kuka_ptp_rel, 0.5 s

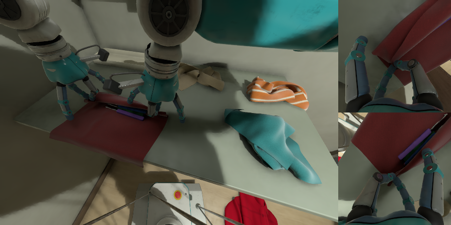R joints 57 15 -72 98 55 -84 106, 344 36 817, 4 17 -98, 95 -30 -1, 0, tips 0 -6 121, 76 0 122, 0 3 119, -76 0 122. L joints 95 49 -126 109 -94 40 -29, 398 241 814, 0 0 -100, -27 -96 0, 0, tips 0 7 121, 75 0 122, 0 -4 119, -76 0 122. Torso joints 469. Base. Head 0 52. Camera 152 0 1055, 61 0 -79, 0 -100 0

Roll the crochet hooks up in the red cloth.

; hold
